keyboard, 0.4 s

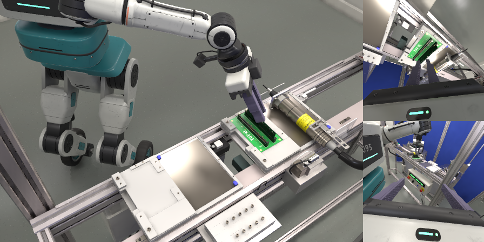R -555 538 705, 89 34 -29, -27 -10 -96, 128. L 209 652 596, 46 88 -10, 20 1 98, 20. Camera 747, 1 75 66, 100 -1 0

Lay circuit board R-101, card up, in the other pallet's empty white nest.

L> a4 s1 k3 e13 l9
